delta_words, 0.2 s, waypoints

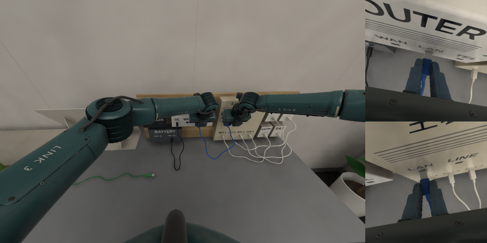R 233 384 500, -3 85 53, 100 0 5, 14. L 82 385 497, -3 85 52, 100 0 6, 14. Base. Camera 1336, 0 60 80, 100 0 0

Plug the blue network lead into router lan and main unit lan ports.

R left 1 down 2 away 4 close 14 L down 2 away 4 tipaway 0 close 14
